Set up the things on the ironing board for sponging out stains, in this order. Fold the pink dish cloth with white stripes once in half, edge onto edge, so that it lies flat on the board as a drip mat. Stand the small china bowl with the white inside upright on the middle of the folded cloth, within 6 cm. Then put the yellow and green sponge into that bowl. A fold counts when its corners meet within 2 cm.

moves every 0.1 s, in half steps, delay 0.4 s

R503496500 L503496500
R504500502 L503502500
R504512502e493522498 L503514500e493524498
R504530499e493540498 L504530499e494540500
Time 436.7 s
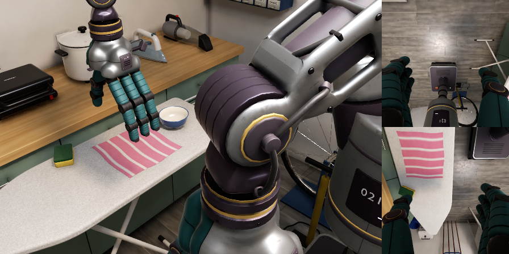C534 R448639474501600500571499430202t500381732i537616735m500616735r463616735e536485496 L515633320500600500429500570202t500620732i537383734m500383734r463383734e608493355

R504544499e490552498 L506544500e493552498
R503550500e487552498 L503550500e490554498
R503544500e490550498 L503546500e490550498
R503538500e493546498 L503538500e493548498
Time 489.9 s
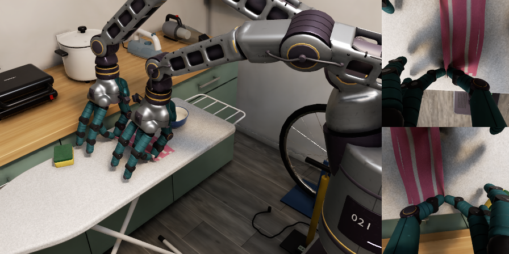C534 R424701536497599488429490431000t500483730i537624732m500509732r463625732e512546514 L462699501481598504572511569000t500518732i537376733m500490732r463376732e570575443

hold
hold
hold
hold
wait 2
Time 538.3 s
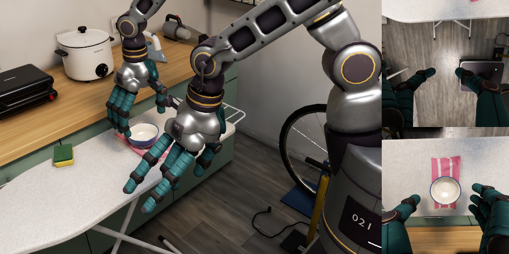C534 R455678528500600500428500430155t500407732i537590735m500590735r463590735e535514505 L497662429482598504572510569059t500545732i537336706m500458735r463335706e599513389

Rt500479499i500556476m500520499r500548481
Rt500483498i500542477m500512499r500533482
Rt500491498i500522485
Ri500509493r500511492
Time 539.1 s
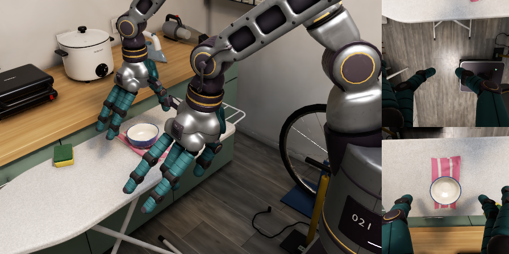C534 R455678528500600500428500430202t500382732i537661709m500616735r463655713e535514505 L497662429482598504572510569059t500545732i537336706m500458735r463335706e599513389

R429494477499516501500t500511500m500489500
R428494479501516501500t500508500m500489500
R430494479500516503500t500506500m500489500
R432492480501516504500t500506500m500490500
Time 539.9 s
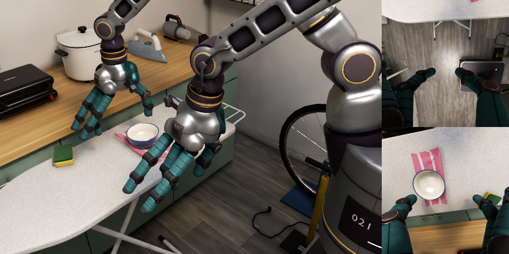C534 R437677523500600500419500442172t500397732i537665706m500597735r463664706e524522501 L497662429482598504572510569059t500545732i537336706m500458735r463335706e599513390

R432494480500516503500t500508500m500488500
R432494480500514506500t500509500m500487500
R432494480500514506500t500509500m500487500
R433494479500514506500t500510500m500488500
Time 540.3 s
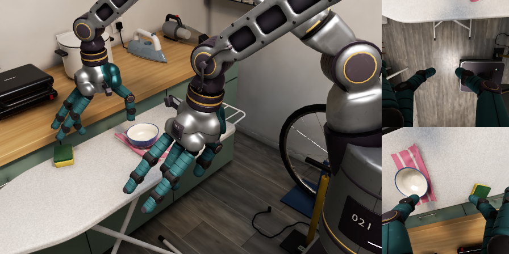C534 R421676518499600500412499452150t500405732i537665706m500583735r463664706e516530497 L497662429482598504572511569059t500545732i537336706m500458735r463335706e599513390

R437498481500514506500t500510500m500495500
R444502483500510506500t500510500m500495500
R453508486501506504500t500510500m500496500
R460514488501504504500t500510500
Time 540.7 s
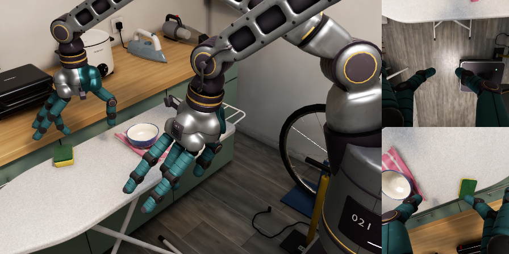C534 R406676514499600500407499464125t500415732i537665706m500568734r463664706e508542493 L497662429482598504572511569059t500545732i537336706m500458735r463335706e599513390

R464520489t500511500
R468522491t500502500i500499501m500495500r500499501
R471522491t500509499i500495505m500482498r500494505
R475520493t500504500i500499500m500501500r500501500
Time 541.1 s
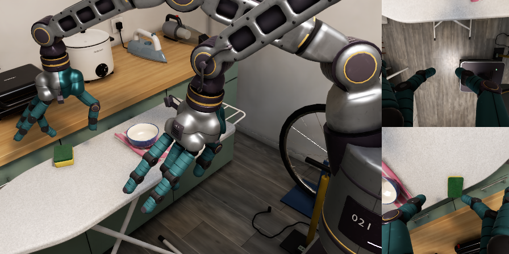C534 R393677510498600500404499472106t500426732i537665706m500561734r463664706e500555490 L497662429482598504572511569059t500545732i537336706m500458735r463335706e599513390

R486510496t500504500i500501499r500502499
Ri500505495
R503494500i500504496
Ri500505495m500501500
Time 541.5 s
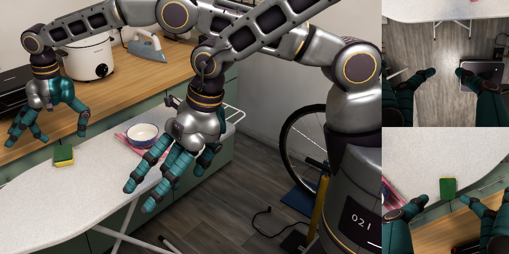C534 R386682508498600501404498473095t500434732i537664707m500556734r463664707e495569489 L497662429482598504572511569059t500545732i537336706m500458735r463335706e599513390

R504498499i500506495
R507514499i500506494
R509532498t500502500i500503497m500498500
R509538498i500499500m500496500r500499500
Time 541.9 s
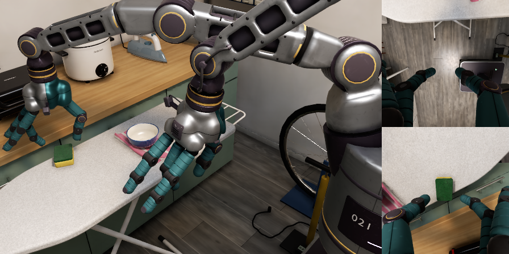C534 R383684508497600501404498472092t500438732i537660710m500558734r463664707e494573489 L497662429482598504572510569059t500545732i537336706m500458735r463335706e599513390

R506534498500500500500t500502500i500501500m500498500r500501499
R507528499t500503500i500499501m500496500r500501499
R506526500t500501500i500501499m500501500r500506494
R504524502m500501500r500505496
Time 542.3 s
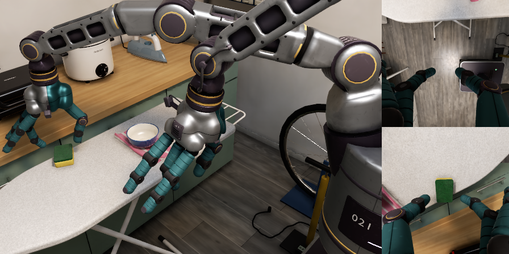C534 R383688507497600501404497472092t500438732i537664707m500558734r463664707e494574489 L497662429482598504572510569059t500545732i537336706m500458735r463335706e599513390

R503524500r500505495
R504514499r500503497
hold
hold
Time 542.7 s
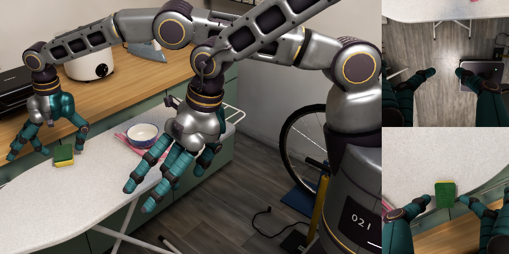C534 R383695507498600501404498472087t500440732i537663707m500555734r463661710e493578489 L497662429482598504572510569059t500545732i537336706m500458735r463335706e599513390

Rt500503500m500497500
R506496500t500508500m500492500
Rt500512500m500488500
Rt500512500m500488500
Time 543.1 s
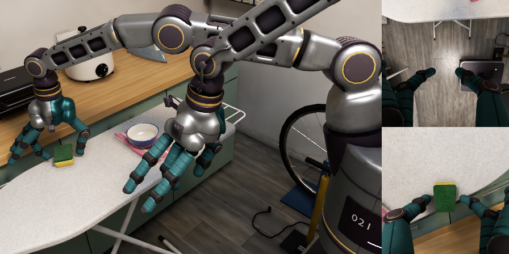C534 R383700507497600501404498472088t500440732i537664706m500556734r463665706e492581489 L497662429482598504572510569059t500545732i537336706m500458735r463335706e599513390

Rt500512500m500488500
Rt500503499i500499501m500497499r500498501
Rt500506499i500495505m500492499r500493506
Rt500509498i500491508m500487497r500490508
